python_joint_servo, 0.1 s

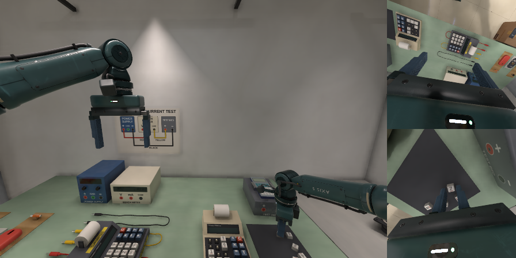R joints 97 46 -115 68 -78 73 -37, 557 -362 32, 0 0 -100, 84 -55 0, 24. L joints 127 24 -93 64 117 -115 45, 485 159 407, 0 0 -100, 0 100 0, 110. Torso joints 381. Base. Camera 123 -5 514, 98 -5 -20, -5 -100 0
right.servo_j([1.688, 0.798, -2.015, 1.187, -1.354, 1.273, -0.654])
right.gripper.move(0.024)
left.servo_j([2.215, 0.421, -1.621, 1.120, 2.035, -2.007, 0.792])
left.gripper.move(0.110)
torso.move(0.381)
base.move(0.000, 0.000, 0.000)

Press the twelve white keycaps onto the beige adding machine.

right.servo_j([1.687, 0.797, -2.015, 1.189, -1.356, 1.270, -0.652])
